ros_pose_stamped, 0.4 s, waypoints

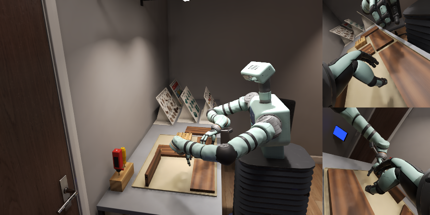R 369 128 169, 17 47 -87, 71 55 44, 45, tips 13 11 104, 18 68 105, 4 68 105. L 469 187 98, -26 -6 -96, -8 100 -4, 45, tips 13 -10 104, 18 -68 105, 4 -68 106. Base. Camera 349 1390 821, 21 -93 -31, -98 -21 -4
right_pose: {position: {x: 0.3694, y: 0.1279, z: 0.1692}, orientation: {x: -0.395, y: -0.881, z: -0.259, w: 0.022}}
right_gripper: {position: 0.0446}
right_thumb: {thumb_x: 0.0131, thumb_y: 0.0108, thumb_z: 0.1042}
right_index: {index_x: 0.0178, index_y: 0.0677, index_z: 0.1053}
right_middle: {middle_x: 0.0037, middle_y: 0.0682, middle_z: 0.1053}
left_pose: {position: {x: 0.4686, y: 0.1868, z: 0.0977}, orientation: {x: 0.038, y: -0.990, z: 0.024, w: 0.134}}
left_gripper: {position: 0.0454}
left_thumb: {thumb_x: 0.0126, thumb_y: -0.0102, thumb_z: 0.1045}
left_index: {index_x: 0.0177, index_y: -0.0681, index_z: 0.1053}
left_middle: {middle_x: 0.0039, middle_y: -0.0683, middle_z: 0.1057}
base: {forward: 0.0000, left: 0.0000, turn_left: 0.000}

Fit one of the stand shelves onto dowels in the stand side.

right_pose: {position: {x: 0.3424, y: 0.1728, z: 0.1029}, orientation: {x: -0.395, y: -0.881, z: -0.258, w: 0.022}}
right_gripper: {position: 0.0444}
right_thumb: {thumb_x: 0.0133, thumb_y: 0.0113, thumb_z: 0.1049}
right_index: {index_x: 0.0178, index_y: 0.0672, index_z: 0.1053}
right_middle: {middle_x: 0.0037, middle_y: 0.0689, middle_z: 0.1052}
left_pose: {position: {x: 0.4753, y: 0.1845, z: 0.0659}, orientation: {x: 0.038, y: -0.992, z: 0.020, w: 0.115}}
left_gripper: {position: 0.0494}
left_thumb: {thumb_x: 0.0126, thumb_y: -0.0082, thumb_z: 0.1045}
left_index: {index_x: 0.0177, index_y: -0.0701, index_z: 0.1053}
left_middle: {middle_x: 0.0039, middle_y: -0.0703, middle_z: 0.1057}
